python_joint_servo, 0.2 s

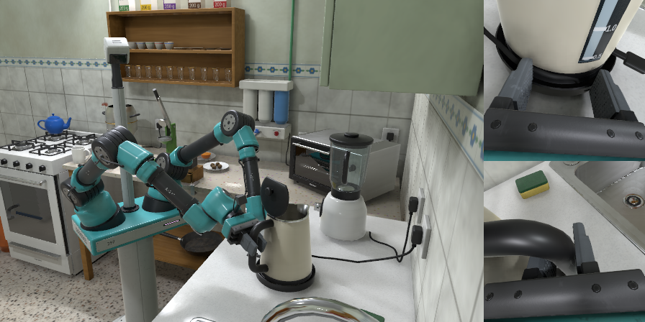R joints -14 55 80 -137 33 -55, 890 -8 146, 94 -3 -35, -1 -100 5, 23. L joints 3 48 100 -55 -39 -168, 810 168 34, 74 -61 -29, -64 -77 0, 70. Camera 1522 -588 667, -73 61 -31, 64 77 1
right.servo_j([-0.253, 0.958, 1.405, -2.386, 0.576, -0.953])
right.gripper.move(0.023)
left.servo_j([0.050, 0.846, 1.747, -0.964, -0.676, -2.940])
left.gripper.move(0.070)

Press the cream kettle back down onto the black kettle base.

right.servo_j([-0.248, 0.962, 1.404, -2.400, 0.567, -0.931])
right.gripper.move(0.000)
left.servo_j([0.051, 0.847, 1.747, -0.966, -0.676, -2.938])
